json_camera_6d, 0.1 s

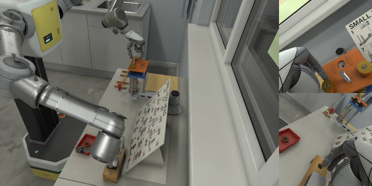R -108 254 799, -6 79 62, 18 -60 78, 58, tips 13 14 134, 25 88 136, 7 88 135, -11 43 72. L -20 -203 1121, -6 80 60, -100 -9 2, 19, tips 14 -26 134, 16 -76 135, 7 -47 80, -11 -44 71. Base. Camera 816, 5 -79 -61
{"right": {"position": [-0.108, 0.254, 0.799], "rotation": [-0.983, -0.152, 0.105, 0.176, -0.599, 0.781], "gripper": 0.058, "thumb": [0.013, 0.014, 0.134], "index": [0.025, 0.088, 0.136], "middle": [0.007, 0.088, 0.135], "ring": [-0.011, 0.043, 0.072]}, "left": {"position": [-0.020, -0.203, 1.121], "rotation": [-0.067, 0.596, -0.800, -0.996, -0.088, 0.018], "gripper": 0.019, "thumb": [0.014, -0.026, 0.134], "index": [0.016, -0.076, 0.135], "middle": [0.007, -0.047, 0.080], "ring": [-0.011, -0.044, 0.071]}, "base": [0.000, 0.000, 0.000]}

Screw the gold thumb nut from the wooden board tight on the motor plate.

{"right": {"position": [-0.108, 0.253, 0.800], "rotation": [-0.983, -0.152, 0.104, 0.176, -0.599, 0.782], "gripper": 0.058, "thumb": [0.012, 0.014, 0.134], "index": [0.025, 0.088, 0.135], "middle": [0.007, 0.088, 0.135], "ring": [-0.011, 0.043, 0.071]}, "left": {"position": [-0.019, -0.203, 1.121], "rotation": [0.421, 0.571, -0.705, -0.906, 0.220, -0.363], "gripper": 0.019, "thumb": [0.015, -0.026, 0.134], "index": [0.016, -0.075, 0.135], "middle": [0.007, -0.047, 0.079], "ring": [-0.011, -0.044, 0.072]}, "base": [0.000, 0.000, 0.000]}
